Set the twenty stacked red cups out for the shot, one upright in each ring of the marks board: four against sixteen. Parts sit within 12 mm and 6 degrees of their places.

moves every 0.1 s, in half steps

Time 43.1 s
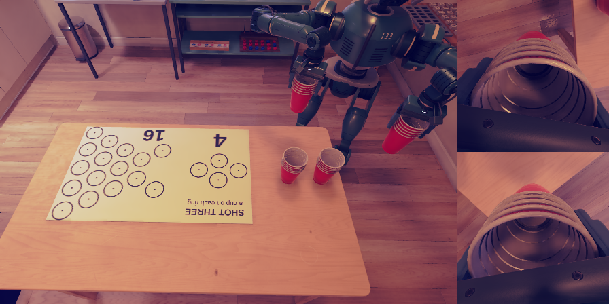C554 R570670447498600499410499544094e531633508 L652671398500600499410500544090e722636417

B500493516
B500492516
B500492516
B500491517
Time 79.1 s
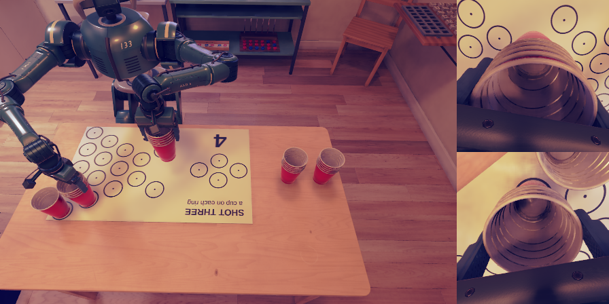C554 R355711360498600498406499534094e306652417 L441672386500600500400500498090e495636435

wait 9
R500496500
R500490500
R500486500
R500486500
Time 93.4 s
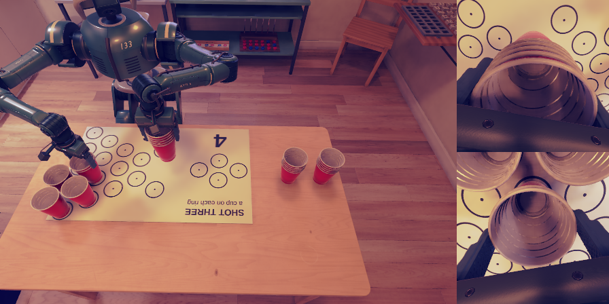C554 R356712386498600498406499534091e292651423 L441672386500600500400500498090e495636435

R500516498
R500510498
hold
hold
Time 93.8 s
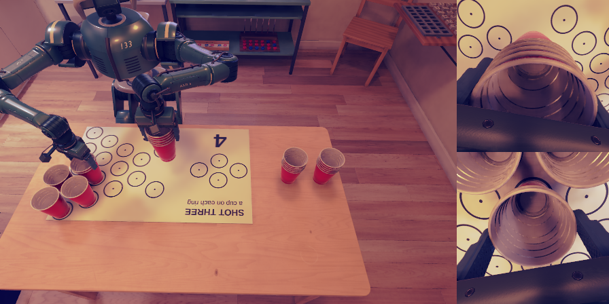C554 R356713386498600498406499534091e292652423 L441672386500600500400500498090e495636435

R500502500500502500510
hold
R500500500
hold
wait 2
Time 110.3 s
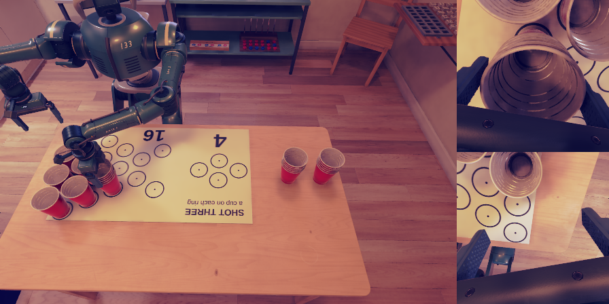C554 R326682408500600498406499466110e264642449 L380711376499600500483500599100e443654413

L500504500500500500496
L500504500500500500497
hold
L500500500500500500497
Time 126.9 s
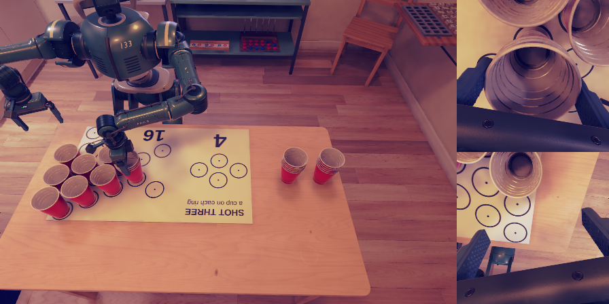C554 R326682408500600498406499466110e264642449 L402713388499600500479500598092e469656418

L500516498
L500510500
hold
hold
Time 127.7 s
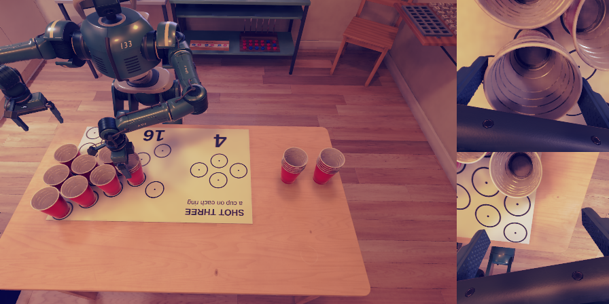C554 R326682408500600498406499466110e264642449 L402715388499600500479500598101e469656418

hold
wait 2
L500496498
L500490498
L500486500
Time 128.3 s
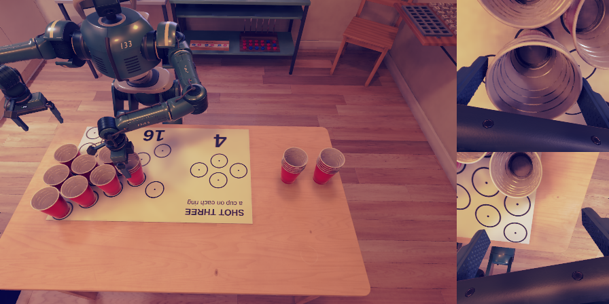C554 R326682408500600498406499466110e264642449 L402714388499600500479500598101e469656418

L500486500
L500492500
hold
hold
L500500500500500500497
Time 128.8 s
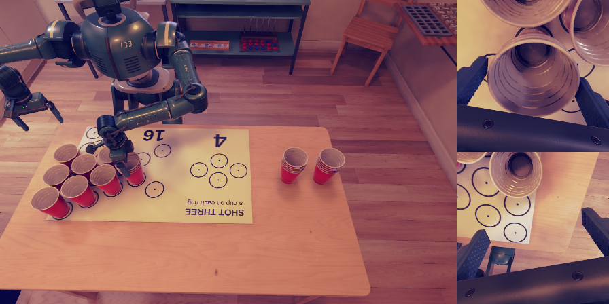C554 R326682408500600498406499466110e264642449 L402712388499600500479500598101e469655418

L500500500500500500496
L500500500500500500509
L500500500500500500497
L500500500500500500497
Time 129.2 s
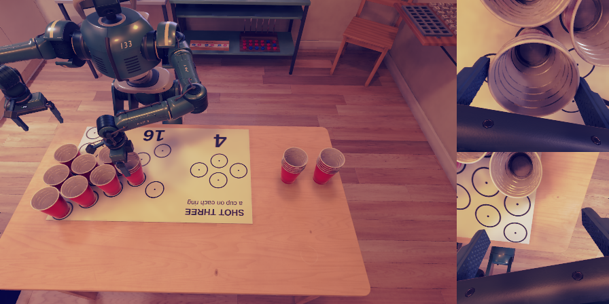C554 R326682408500600498406499466110e264642449 L402712388499600500479500598098e469655418

L500500500500500500497
hold
L500500500500500500497
hold
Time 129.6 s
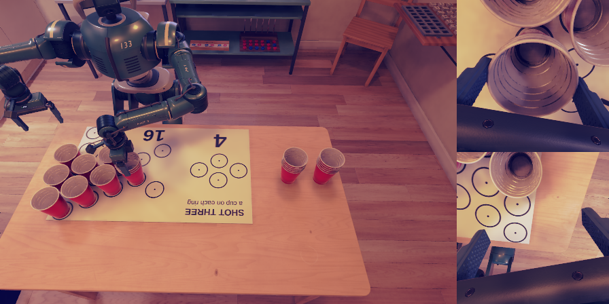C554 R326682408500600498406499466110e264642449 L402712388499600500479500598093e469655418

hold
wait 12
L500498500
L500494500
L500488500
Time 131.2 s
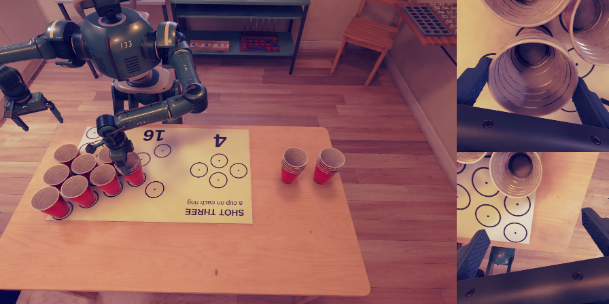C554 R326682408500600498406499466110e264642449 L402711388499600500479500598092e469655418

L500486500
L500488500
L500490502
hold
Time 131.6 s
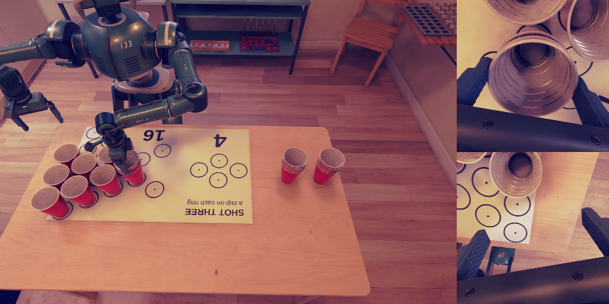C554 R326682408500600498406499466110e264642449 L402709388499600500479500598092e469654418

hold
hold
L500492498
L500484498
L500470498
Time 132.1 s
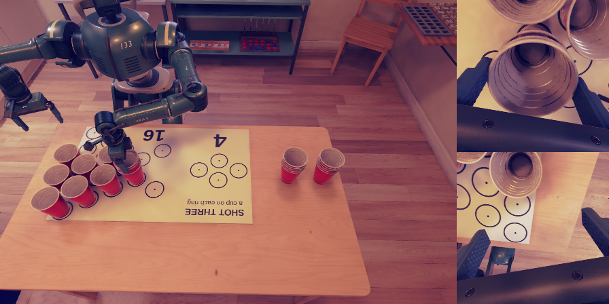C554 R326682408500600498406499466110e264642449 L402707388499600500479500598092e469653418

L502460500
L502450500
L500444500
L498442500
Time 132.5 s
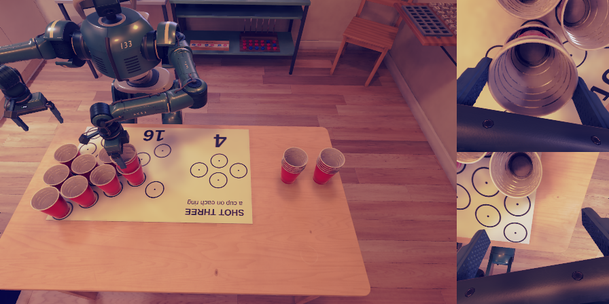C554 R326682408500600498406499466110e264642449 L402697388499600500479500598092e469648418

L498442498
L500442498e492466500
L502444500e496464502
L502450506500494498500
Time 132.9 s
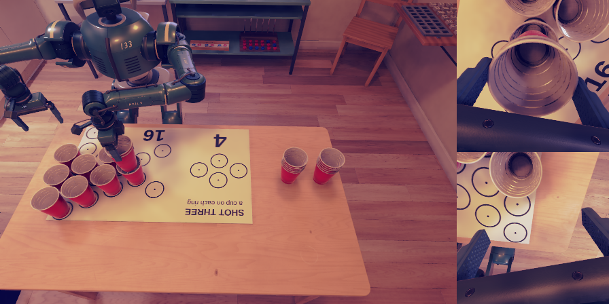C554 R326682408500600498406499466110e264642449 L402685388499600500479500598092e468642418

L500460512500490500500
L498474518500486500500
L500486520500482500500
L500496522500480500500
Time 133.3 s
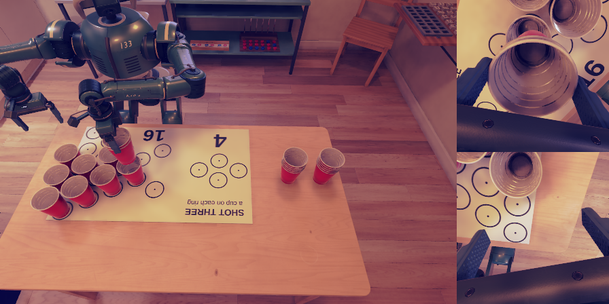C554 R326682408500600498406499466110e264642449 L402679391500600500469500595092e468639418

L500500524500480500500
L500502526500478500500
L500500528500476500500
L500500530502476500500
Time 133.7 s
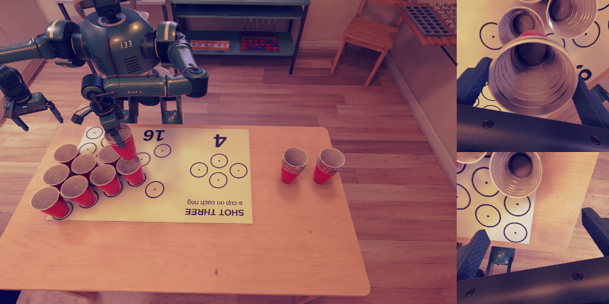C554 R326682408500600498406499466110e264642449 L402679396500600499454501589092e471638419

L498500530502476500500
L498500530500476500500
L498500528500476500500
L500500528500476500500
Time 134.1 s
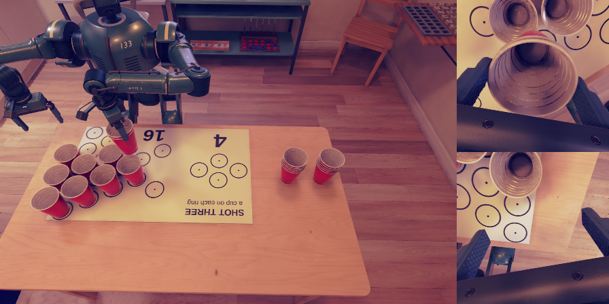C554 R326682408500600498406499466110e264642449 L401679403500600499439500579092e472638420

L502500528500476500500
L502500530500476500500
L500500528502478500500e506488506
L498504526502480500500
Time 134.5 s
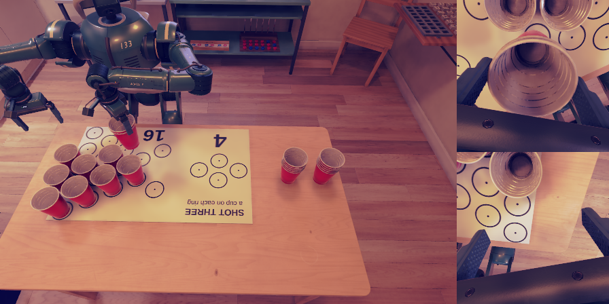C554 R326682408500600498406499466110e264642449 L401679409500600500426500568092e474637421

L498510522500480500500
L500526520500484500500
L500542516500488500500
L502554508
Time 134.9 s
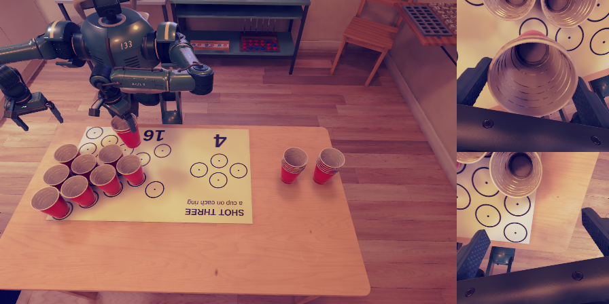C554 R326682408500600498406499466110e264642449 L400683413500600500419500559092e475638421

L502560502
L500564500
L498566502
L498564502
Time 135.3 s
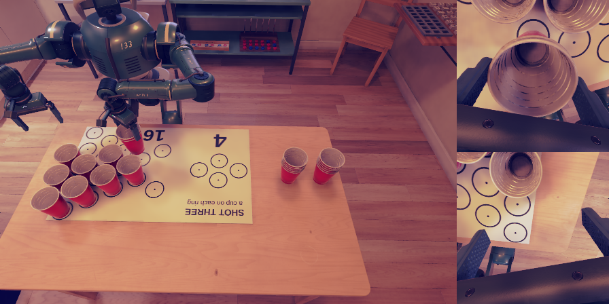C554 R326682408500600498406499466110e264642449 L400698413500600500418500558092e475645420

L500562502
L500558500
L500550498
L500536498
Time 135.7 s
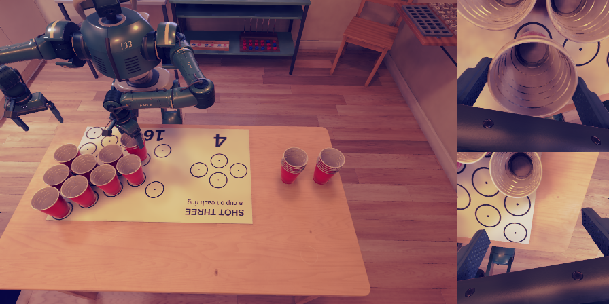C554 R326682408500600498406499466110e264642449 L400710413500600500418500558092e475652420

L500526498e500506500
L500520498
L500516498
L500510500
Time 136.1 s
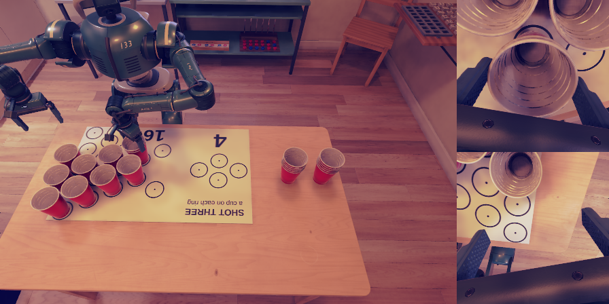C554 R326682408500600498406499466110e264642449 L400715413500600500418500558092e475653420

hold
hold
L500502500500500500508
hold
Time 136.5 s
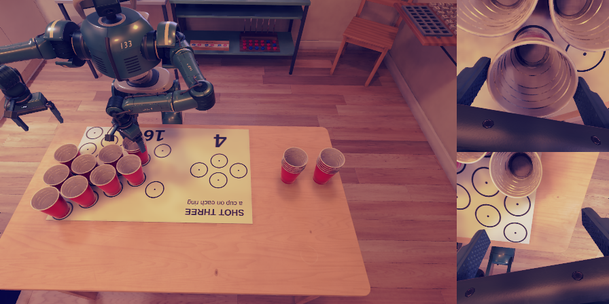C554 R326682408500600498406499466110e264642449 L400715413500600500418500558100e475654420

hold
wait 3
L500492498
L500486498
L502484500
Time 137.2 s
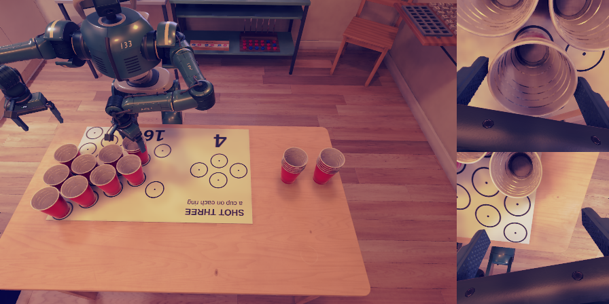C554 R326682408500600498406499466110e264642449 L400714413500600499418500558100e475653420

L502488502
L502492502
hold
hold
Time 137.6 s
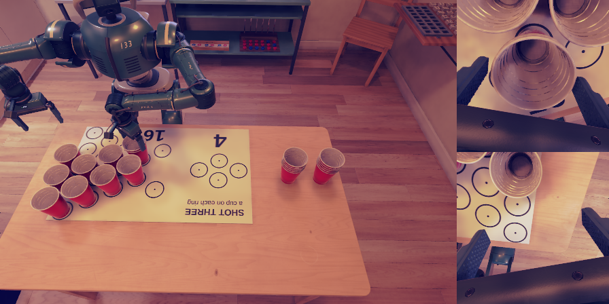C554 R326682408500600498406499466110e264642449 L401712413500600500418500558100e476652420

hold
L500500500500500500497
L500500500500500500509
L500500500500500500497
hold
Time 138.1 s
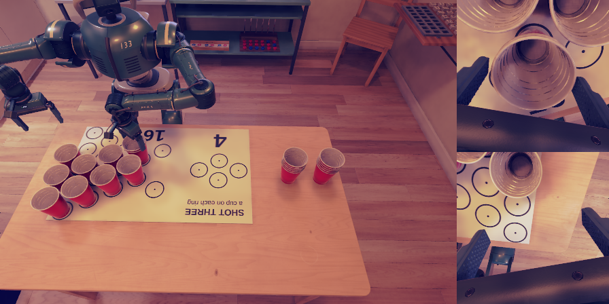C554 R326682408500600498406499466110e264642449 L401712413500600500418500558098e476652420

hold
L500500500500500500497
hold
hold
hold
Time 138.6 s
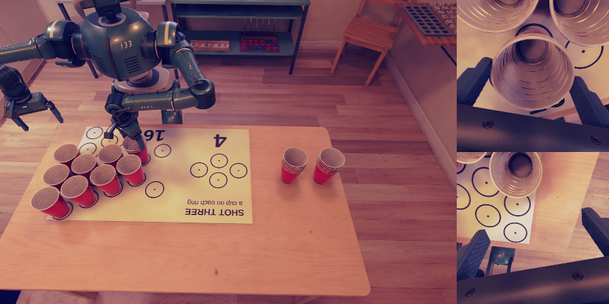C554 R326682408500600498406499466110e264642449 L401712413500600500418500558092e476652420

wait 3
L500500500500500500497
L500500500500500500509
hold
L500500500500500500497
